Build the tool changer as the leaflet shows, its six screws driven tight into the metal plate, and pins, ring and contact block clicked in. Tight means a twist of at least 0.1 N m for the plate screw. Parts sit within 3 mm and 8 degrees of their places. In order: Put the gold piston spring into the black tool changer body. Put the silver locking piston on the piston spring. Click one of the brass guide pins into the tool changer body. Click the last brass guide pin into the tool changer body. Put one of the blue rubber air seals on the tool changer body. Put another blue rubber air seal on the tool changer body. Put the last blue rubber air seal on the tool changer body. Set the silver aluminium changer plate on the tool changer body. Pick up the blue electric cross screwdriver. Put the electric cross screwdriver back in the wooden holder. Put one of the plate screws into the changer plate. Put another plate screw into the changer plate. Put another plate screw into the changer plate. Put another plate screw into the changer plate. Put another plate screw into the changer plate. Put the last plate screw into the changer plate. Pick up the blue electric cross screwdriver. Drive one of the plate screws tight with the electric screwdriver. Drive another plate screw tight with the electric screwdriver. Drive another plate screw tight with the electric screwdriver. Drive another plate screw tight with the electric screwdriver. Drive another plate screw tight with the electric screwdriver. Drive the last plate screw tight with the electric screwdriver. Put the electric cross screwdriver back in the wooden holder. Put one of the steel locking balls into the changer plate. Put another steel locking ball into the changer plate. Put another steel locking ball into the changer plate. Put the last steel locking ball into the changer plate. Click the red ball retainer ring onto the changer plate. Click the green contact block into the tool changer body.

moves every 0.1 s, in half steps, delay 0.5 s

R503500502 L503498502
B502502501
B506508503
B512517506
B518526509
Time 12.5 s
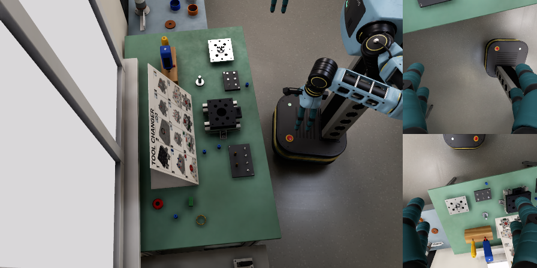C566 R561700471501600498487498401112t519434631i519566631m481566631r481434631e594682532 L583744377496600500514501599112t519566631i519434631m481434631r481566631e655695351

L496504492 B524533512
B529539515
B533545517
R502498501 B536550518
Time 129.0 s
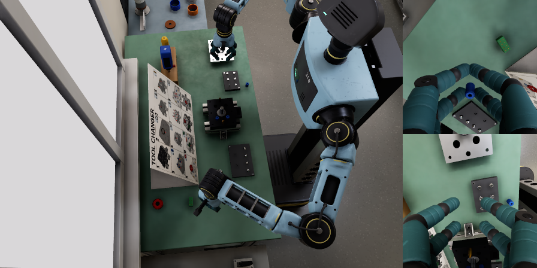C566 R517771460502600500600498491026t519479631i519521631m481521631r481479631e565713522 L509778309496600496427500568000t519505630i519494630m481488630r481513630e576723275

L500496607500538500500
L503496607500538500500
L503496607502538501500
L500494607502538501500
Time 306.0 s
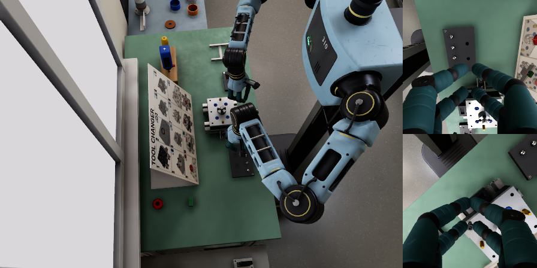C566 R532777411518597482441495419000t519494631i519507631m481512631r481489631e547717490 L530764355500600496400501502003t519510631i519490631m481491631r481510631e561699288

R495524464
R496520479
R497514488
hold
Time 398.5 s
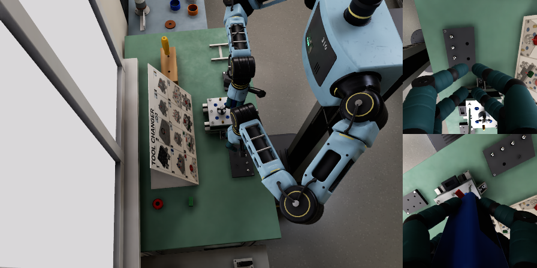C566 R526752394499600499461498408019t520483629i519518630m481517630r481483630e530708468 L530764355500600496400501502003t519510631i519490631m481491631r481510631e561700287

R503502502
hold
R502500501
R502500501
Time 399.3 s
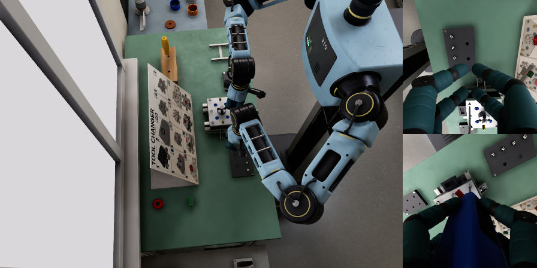C566 R526754394499600499461498408019t520483629i519518630m481517630r481483630e530709468 L530764355500600496400501502003t519510631i519490631m481491631r481510631e561700287

hold
hold
R502498501
hold
hold
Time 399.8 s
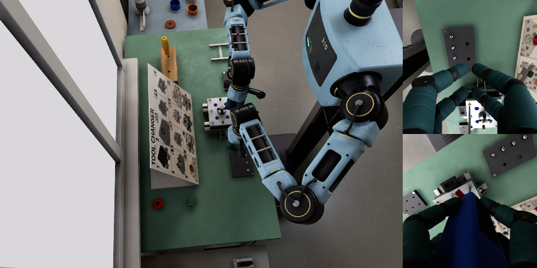C566 R526754394499600499461498408019t520483629i519518630m481517630r481483630e530709468 L530764355500600496400501502003t519510631i519490631m481491631r481510631e561700287

hold
hold
hold
hold
hold
hold
R503500502
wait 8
R500498503
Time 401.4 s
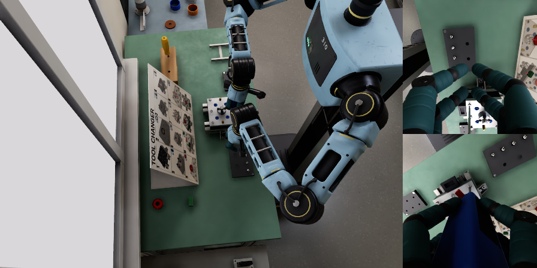C566 R526754394499600499461498408019t520483629i519518630m481517630r481483630e530709468 L530764355500600496400501502003t519510631i519490631m481491631r481510631e561700287

hold
hold
R502500501
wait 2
R502496501500500500500
R502494501
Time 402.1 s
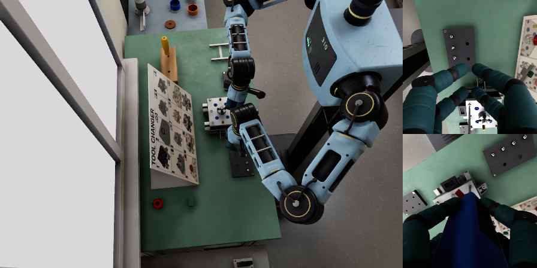C566 R526754394499600499461498408019t520483629i519518630m481517630r481483630e530709468 L530764355500600496400501502003t519510631i519490631m481491631r481510631e561700287

R502492501
R503492502
R503492502
hold
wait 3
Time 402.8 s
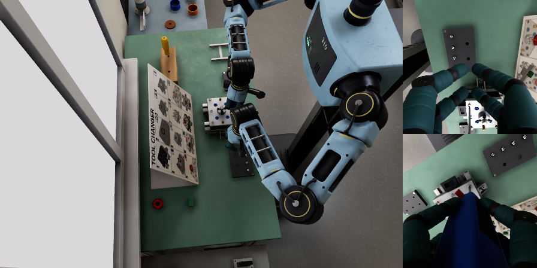C566 R526754394499600499461498408019t520483629i519518630m481517630r481483630e530709468 L530764355501600496400501502003t519510631i519490631m481491631r481510631e561700287

hold
hold
hold
hold
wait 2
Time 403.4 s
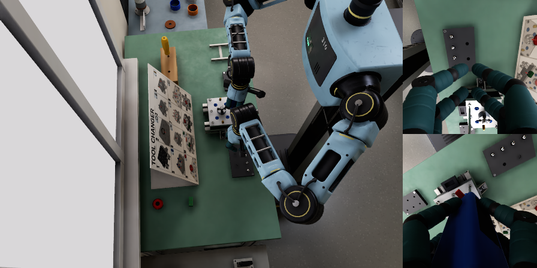C566 R526753394499600499461498408019t520483629i519518630m481517630r481483630e530709468 L530764355500600496400501502003t519510631i519490631m481491631r481510631e561700287

R504498505497500500500
hold
R504498505497500500500
R502498504
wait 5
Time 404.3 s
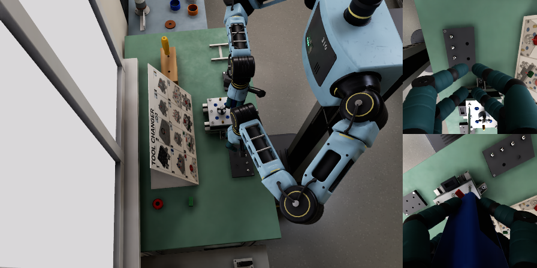C566 R526753394499600497461497408019t520483629i519518630m481517630r481483630e531709469 L530764355500600496400501502003t519510631i519490631m481491631r481510631e561700287

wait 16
R502500501
hold
R503502502
R503502502
hold
R502500501
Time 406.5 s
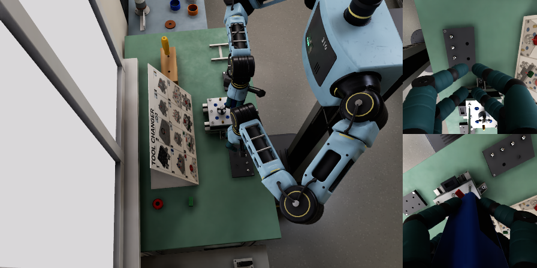C566 R526753394499600497461497408019t520483629i519518630m481517630r481483630e531709469 L530764355500600496400501502003t519510631i519490631m481491631r481510631e561700287

R502502501
hold
R503500502
hold
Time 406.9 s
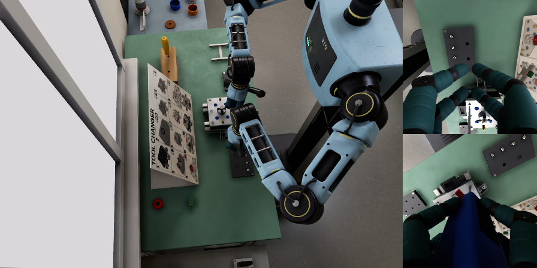C566 R526754394499600497461497408019t520483629i519518630m481517630r481483630e531709469 L530764355500600496400501502003t519510631i519490631m481491631r481510631e561700287

R502498501
hold
hold
hold
hold
hold
R502502501
hold
R502504501
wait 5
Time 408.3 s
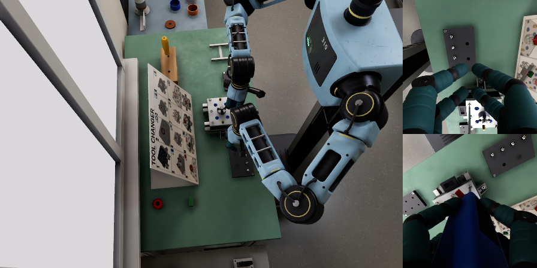C566 R526754394499600497461497408019t520483629i519518630m481517630r481483630e531709469 L530764355500600496400500502003t519510631i519490631m481491631r481510631e561700287

hold
R503504502
hold
hold
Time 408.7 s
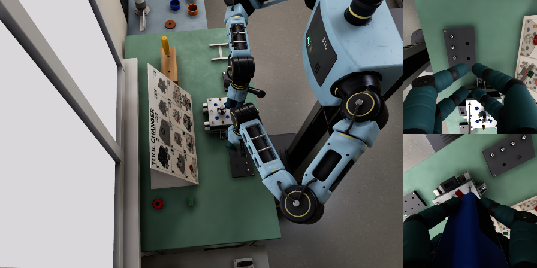C566 R526754394499600497461497408019t520483629i519518630m481517630r481483630e531709469 L530764355500600496400501502003t519510631i519490631m481491631r481510631e561700287

hold
hold
R502504501
hold
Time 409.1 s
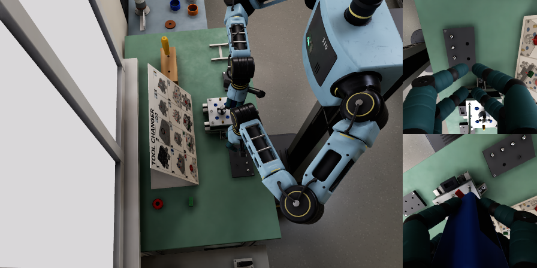C566 R526754394499600497461497408019t520483629i519518630m481517630r481483630e531709469 L530764355500600496400501502003t519510631i519490631m481491631r481510631e561700287

hold
hold
hold
R502498501
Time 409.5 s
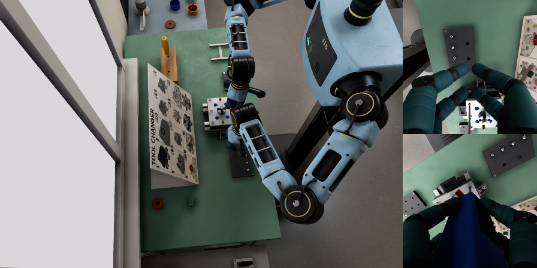C566 R526754394499600497461497408019t520483629i519518630m481517630r481483630e531709469 L530764355500600496400501502003t519510631i519490631m481491631r481510631e561700287

hold
hold
hold
hold
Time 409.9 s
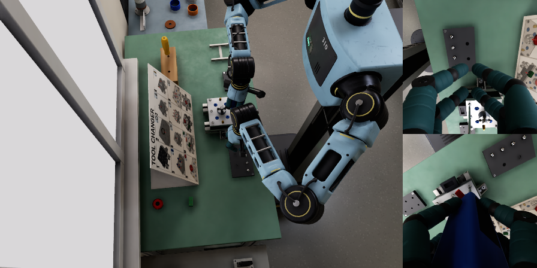C566 R526754394499600497461497408019t520483629i519518630m481517630r481483630e531709469 L530764355500600496400501502003t519510631i519490631m481491631r481510631e561700287

hold
R502502501
R502504501
R502506501
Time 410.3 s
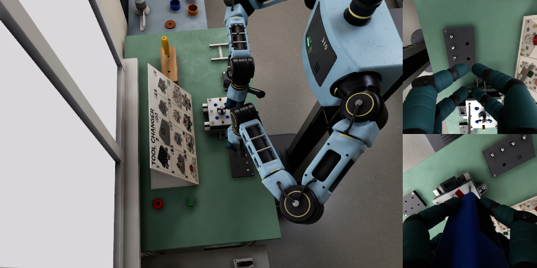C566 R526754394499600497461497408019t520483629i519518630m481517630r481483630e531709469 L530764355500600496400501502003t519510631i519490631m481491631r481510631e561700287

hold
hold
R502506504
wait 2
R502506501
hold
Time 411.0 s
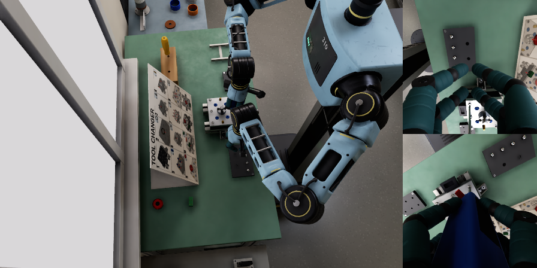C566 R526754394499600497461497408019t520483629i519518630m481517630r481483630e531709469 L530764355500600496400500502003t519510631i519490631m481491631r481510631e561700287

hold
hold
hold
R502506501
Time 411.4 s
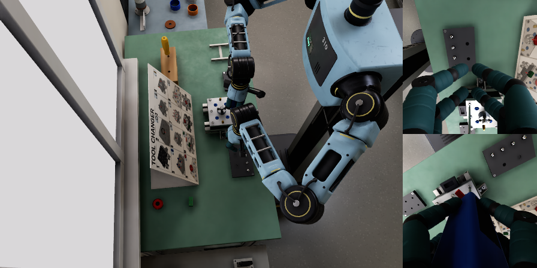C566 R526755394499600497461497408019t520483629i519518630m481517630r481483630e531709469 L530764355500600496400501502003t519510631i519490631m481491631r481510631e561700287

hold
hold
R502506504
hold
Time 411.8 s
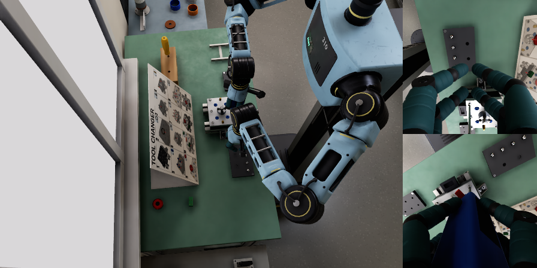C566 R526755394499600497461497408019t520483629i519518630m481517630r481483630e531709469 L530764355500600496400501502003t519510631i519490631m481491631r481510631e561700287

hold
hold
R502506501
hold
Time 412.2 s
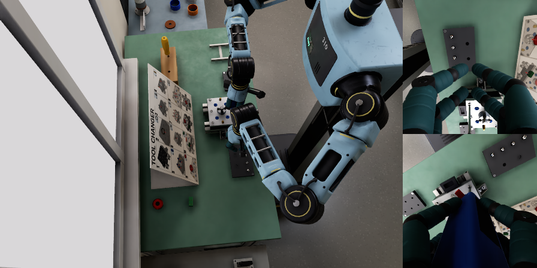C566 R526755394499600497461497408019t520483629i519518630m481517630r481483630e531709469 L530764355500600496400500502003t519510631i519490631m481491631r481510631e561700287

R502506501
hold
hold
hold
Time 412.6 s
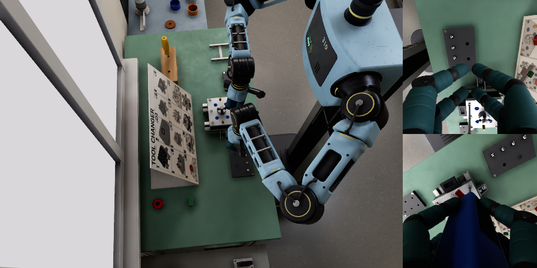C566 R526755394499600497461497408019t520483629i519518630m481517630r481483630e531709469 L530764355500600496400501502003t519510631i519490631m481491631r481510631e561700287

R500506503
hold
hold
R502506501
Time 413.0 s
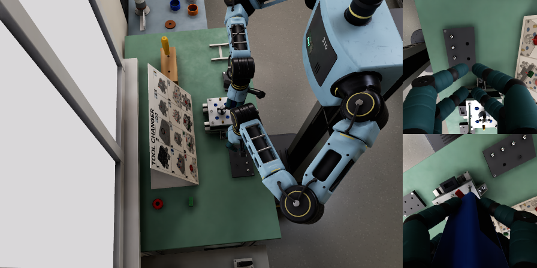C566 R526755394499600497461497408019t520483629i519518630m481517630r481483630e531709469 L530764355500600496400500502003t519510631i519490631m481491631r481510631e561700287

hold
hold
R503506502
hold
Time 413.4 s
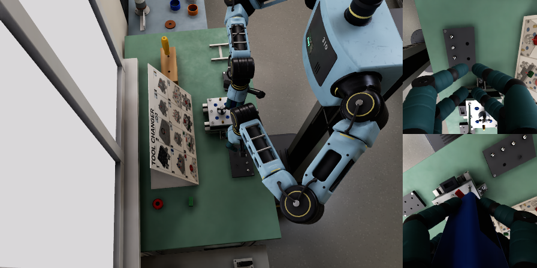C566 R526755394499600497461497408019t520483629i519518630m481517630r481483630e531709469 L530764355500600496400500502003t519510631i519490631m481491631r481510631e561700287

R502506504
R500506503
hold
hold
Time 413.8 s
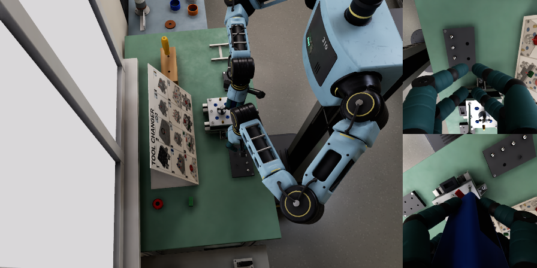C566 R526755394499600497461497408019t520483629i519518630m481517630r481483630e531709469 L530764355500600496400501502003t519510631i519490631m481491631r481510631e561700287

R502506501
hold
hold
R500506503
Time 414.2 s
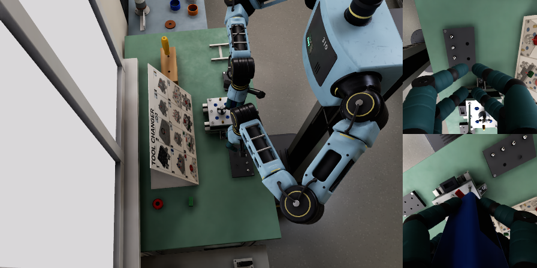C566 R526755394499600497461497408019t520483629i519518630m481517630r481483630e531710469 L530764355500600496400500502003t519510631i519490631m481491631r481510631e561700287

hold
hold
R502506501
hold
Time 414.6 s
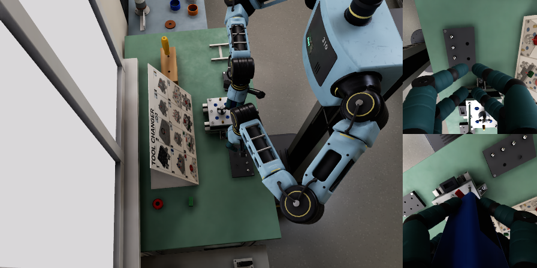C566 R526756394499600497461497408019t520483629i519518630m481517630r481483630e531710469 L530764355500600496400501502003t519510631i519490631m481491631r481510631e561700287

hold
R502506501
hold
hold
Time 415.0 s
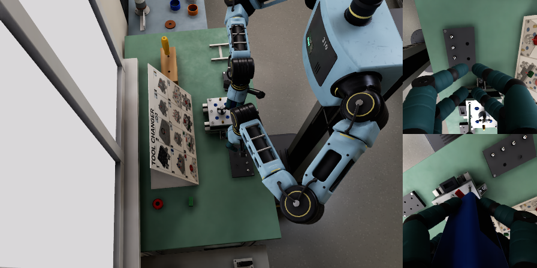C566 R526756394499600497461497408019t520483629i519518630m481517630r481483630e531710469 L530764355500600496400500502003t519510631i519490631m481491631r481510631e561700287

R500506503
hold
hold
hold
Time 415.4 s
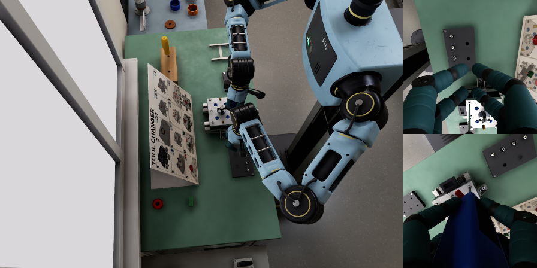C566 R526756394499600497462497408019t520483629i519518630m481517630r481483630e531710469 L530764355500600496400501502003t519510631i519490631m481491631r481510631e561700287

hold
hold
hold
R500506503
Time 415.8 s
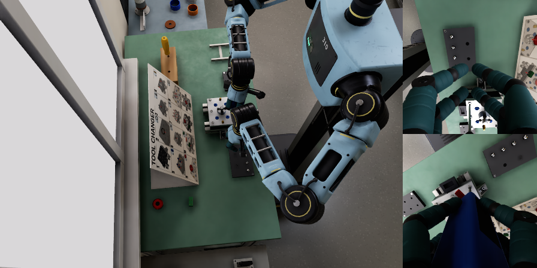C566 R526756394499600497462497408019t520483629i519518630m481517630r481483630e531710469 L530764355500600496400500502003t519510631i519490631m481491631r481510631e561700287

hold
hold
hold
hold
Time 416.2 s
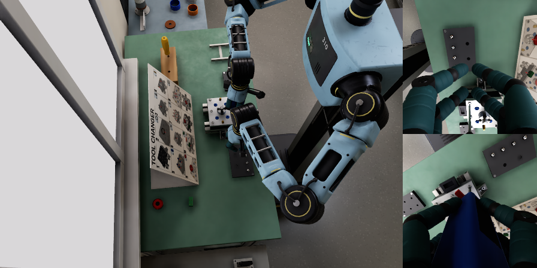C566 R526756394499600497462497408019t520483629i519518630m481517630r481483630e531710469 L530764355500600496400500502003t519510631i519490631m481491631r481510631e561700287

R502504501
hold
hold
hold
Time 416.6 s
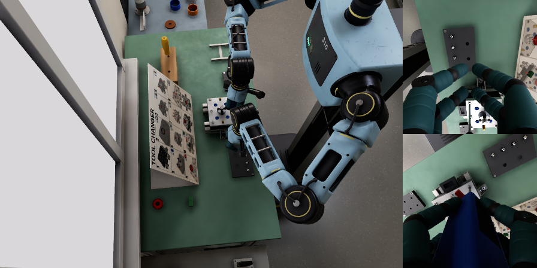C566 R526756394499600497462497408019t520483629i519518630m481517630r481483630e531710470 L530764355500600496400500502003t519510631i519490631m481491631r481510631e561700287

R500506503
hold
hold
hold
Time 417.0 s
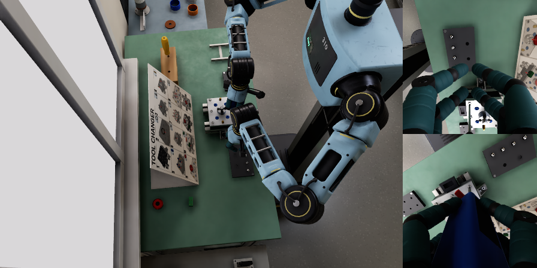C566 R526756394499600497462497408019t520483629i519518630m481517630r481483630e531710469 L530764355500600496400500502003t519510631i519490631m481491631r481510631e561700287

R502506501
hold
hold
hold
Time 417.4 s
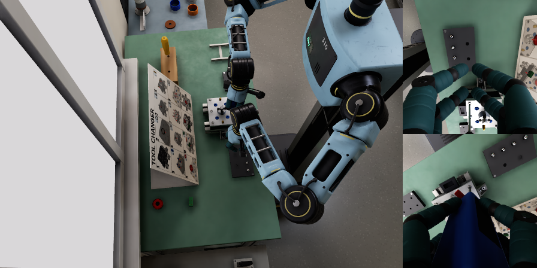C566 R526756394499600497462497408019t520483629i519518630m481517630r481483630e531710470 L530764355500600496400500502003t519510631i519490631m481491631r481510631e561700287

hold
hold
hold
hold
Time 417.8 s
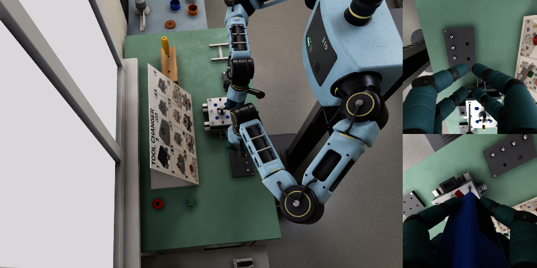C566 R526756394499600497462497408019t520483629i519518630m481517630r481483630e531710469 L530764355500600496400501502003t519510631i519490631m481491631r481510631e561700287

hold
hold
R500502503
hold
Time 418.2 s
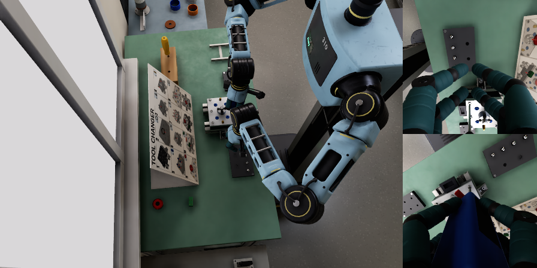C566 R526756394499600497462497408019t520483629i519518630m481517630r481483630e531710469 L530764355500600496400501502003t519510631i519490631m481491631r481510631e561700287

R502504504
R502500501500500500500
hold
hold
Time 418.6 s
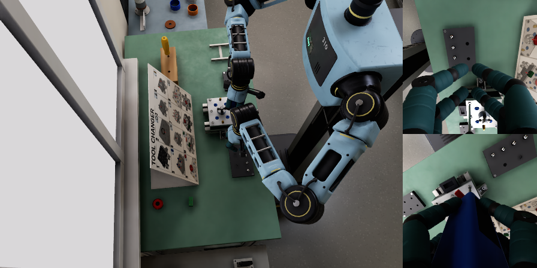C566 R526756394499600497462497408019t520483629i519518630m481517630r481483630e531710469 L530764355500600496400501502003t519510631i519490631m481491631r481510631e561700287

hold
hold
R503496502
hold
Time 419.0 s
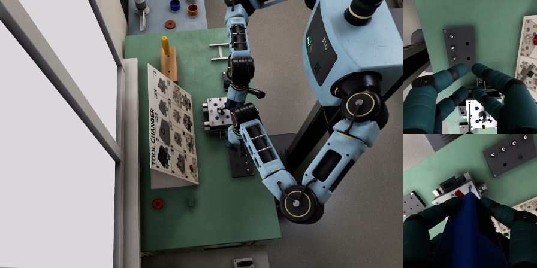C566 R526756394499600497462497408019t520483629i519518630m481517630r481483630e531710469 L530764355500600496400501502003t519510631i519490631m481491631r481510631e561700287

hold
hold
hold
hold
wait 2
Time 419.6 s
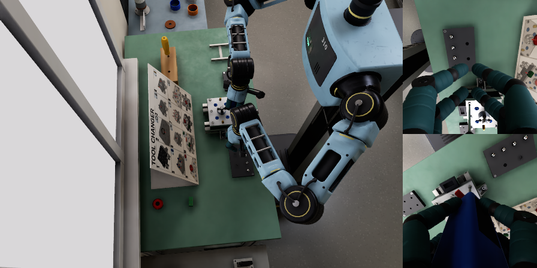C566 R526756394499600497462497407019t520483629i519518630m481517630r481483630e531710470 L530764355500600496400501502003t519510631i519490631m481491631r481510631e561700287

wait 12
R502492501
R502488501
R502478504
R503472510
R502474521
R499482532
R497490538
R497494540
R497498538503500500500
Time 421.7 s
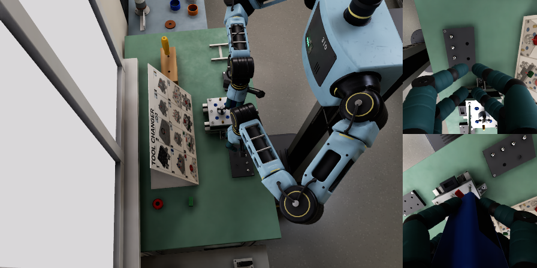C566 R526754394499600497462497408019t520483629i519518630m481517630r481483630e531709470 L530764355500600496400501502003t519510631i519490631m481491631r481510631e561700287

R498500536
R502502531
R504504525
R502504517
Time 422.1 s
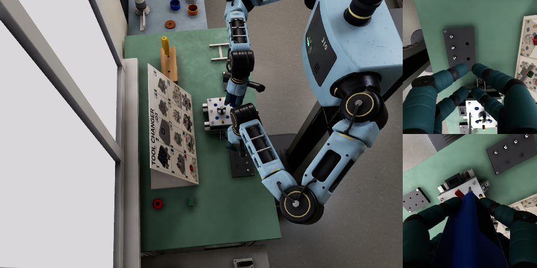C566 R525751399499600497462497408019t520483629i519518630m481517630r481483630e531708475 L530764355500600496400501502003t519510631i519490631m481491631r481510631e561700287

R502504511
hold
hold
hold
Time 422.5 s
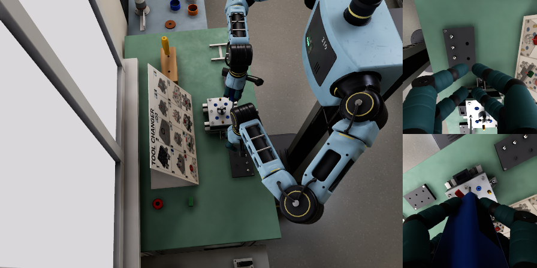C566 R525751405499600498462498408019t520483629i519518630m481517630r481483630e533707480 L530764355500600496400501502003t519510631i519490631m481491631r481510631e561700287

hold
hold
R500496503
hold
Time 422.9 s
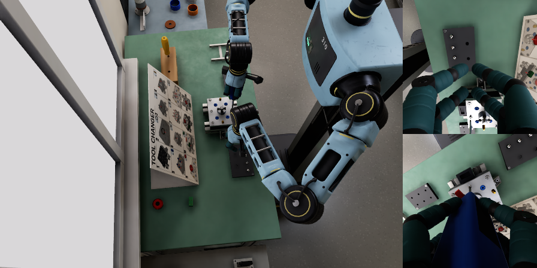C566 R525752407499600498462498408019t520483629i519518630m481517630r481483630e534707481 L530764355500600496400501502003t519510631i519490631m481491631r481510631e561700287

hold
R502498501
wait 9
R502496501
R502494501
hold
hold
hold
hold
hold
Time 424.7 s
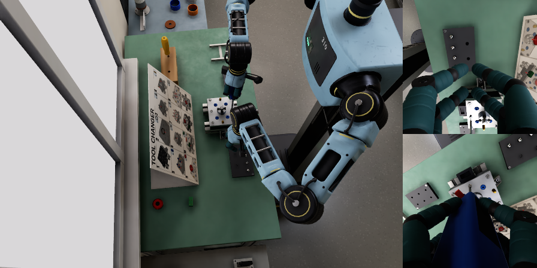C566 R524752407499600498462498408019t520483629i519518630m481517630r481483630e533707482 L530764355500600496400501502003t519510631i519490631m481491631r481510631e561700287

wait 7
R504500501
hold
R503502502
R502500501
R502502501
hold
hold
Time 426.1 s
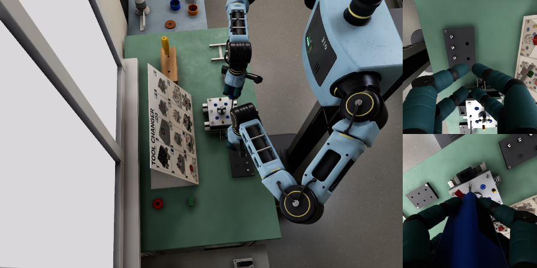C566 R524752407499600498462498408019t520483629i519518630m481517630r481483630e533707482 L530764355500600496400501502003t519510631i519490631m481491631r481510631e561700287

R502500501
R502502501
hold
R504502501
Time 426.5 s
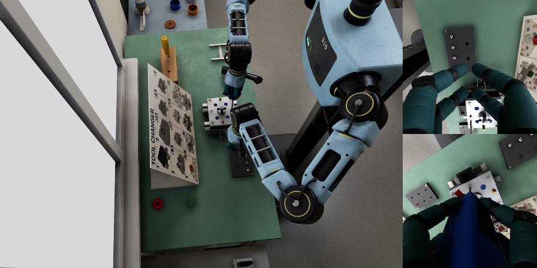C566 R524753407499600498462498408019t520483629i519518630m481517630r481483630e534707482 L530764355500600496400501502003t519510631i519490631m481491631r481510631e561700287

hold
R504500501
R502500501
R502502501
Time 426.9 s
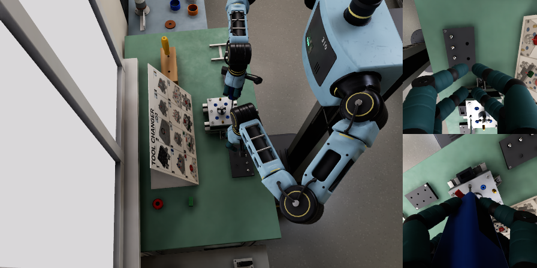C566 R524754407499600498462498408019t520483629i519518630m481517630r481483630e534707482 L530764355500600496400501502003t519510631i519490631m481491631r481510631e561700287

hold
R502502501
hold
R502498501
